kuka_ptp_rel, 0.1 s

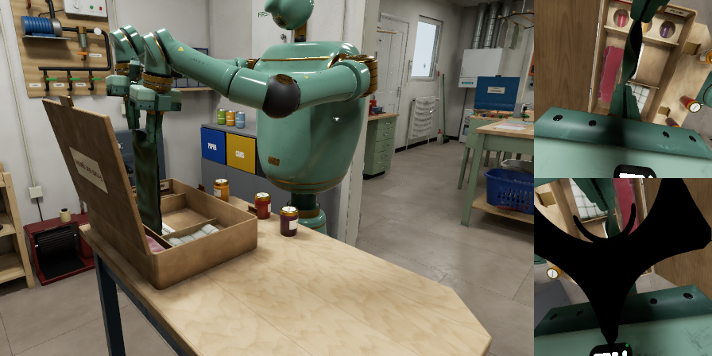R joints 99 17 -82 67 128 -108 -11, 574 -66 300, 7 18 -98, 99 10 9, 2. L joints 84 11 -61 72 115 -125 14, 562 40 280, 11 -16 -98, -99 -10 -9, 2. Torso joints 389. Base. Camera 844 872 438, -58 -76 -30, -80 61 1

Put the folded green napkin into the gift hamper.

R: PTP_REL {A1 -0.39, A2 0.03, A3 0.01, A4 -0.12, A5 -0.09, A6 0.13, A7 -0.25}
R: GRIP(0.1)
L: PTP_REL {A1 -0.34, A2 -0.11, A3 -0.06, A4 -0.26, A5 -0.32, A6 0.20, A7 -0.31}
L: GRIP(1.9)
